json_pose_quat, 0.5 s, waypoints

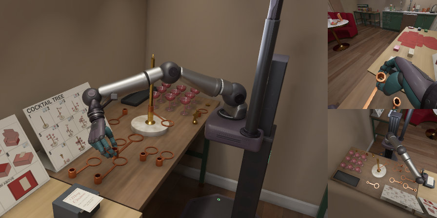R 382 552 176, -56 -14 -82, -24 97 0, 23, tips 15 26 124, 24 64 125, 6 64 125, -10 43 56, -22 41 51. Base. Camera -151 1326 775, 37 -84 -41, -90 -42 6
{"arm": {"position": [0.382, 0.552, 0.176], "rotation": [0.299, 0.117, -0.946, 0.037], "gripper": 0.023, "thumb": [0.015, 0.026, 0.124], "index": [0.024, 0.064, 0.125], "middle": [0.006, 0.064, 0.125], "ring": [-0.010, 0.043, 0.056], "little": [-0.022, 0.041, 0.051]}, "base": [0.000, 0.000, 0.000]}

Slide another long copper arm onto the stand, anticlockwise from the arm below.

{"arm": {"position": [0.382, 0.551, 0.300], "rotation": [0.299, 0.116, -0.946, 0.039], "gripper": 0.008, "thumb": [0.019, 0.056, 0.112], "index": [0.022, 0.051, 0.121], "middle": [0.006, 0.048, 0.118], "ring": [-0.011, 0.042, 0.056], "little": [-0.021, 0.041, 0.052]}}
